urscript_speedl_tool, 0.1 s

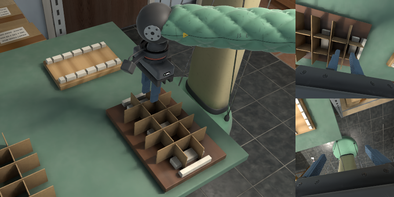R -120 457 1148, 0 100 0, -50 0 87, 110. L 41 598 636, 0 100 0, -55 0 84, 28. Camera 696, 4 70 72, 100 -6 0

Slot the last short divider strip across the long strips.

speedl(in_tool([0.000, 0.000, 0.000, 0.00, 0.00, 0.00]), a=5) # right
rq_move(0) # right
speedl(in_tool([-0.023, -0.032, -0.140, 0.00, 0.00, 0.00]), a=5) # left
rq_move(143) # left
